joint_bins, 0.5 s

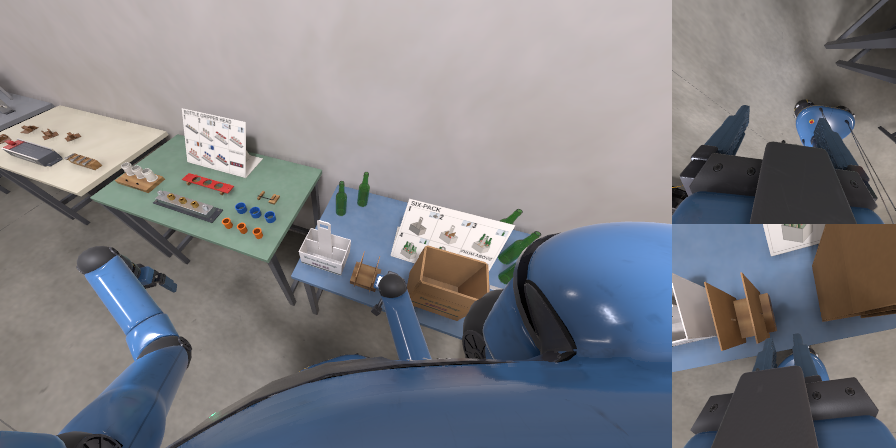R joints 6 -25 120 -14 -74 34, 352 -293 177, 33 -26 -91, -62 -78 0, 27. L joints 31 27 78 0 -105 -31, 522 481 252, 0 0 -100, 0 -100 0, 94. Torso joints 831. Base. Head -16 54. Camera 104 -19 988, 57 -17 -81, -28 -96 0

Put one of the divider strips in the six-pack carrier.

127 129 127 128 127 129 72 128 129 125 128 129 128 255 128 137 131 133 128 128
